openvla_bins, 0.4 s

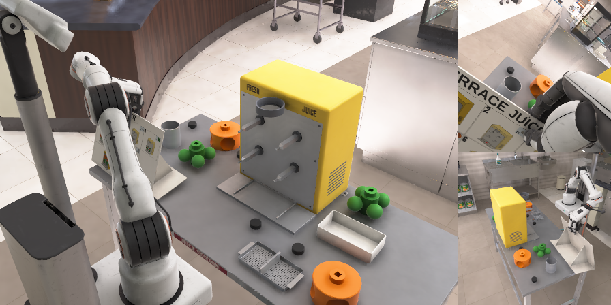R -382 -141 1773, 6 82 58, 73 -43 53, 0, tips 21 54 175, 34 72 178, 9 73 177, -14 61 79, -31 60 72. Base. Camera 1135, -1 -83 -56

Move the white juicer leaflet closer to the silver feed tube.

139 127 141 118 122 137 0 128 128 129 127 127 128 128 128 128 128 128 128 128 128 128 128 128 128
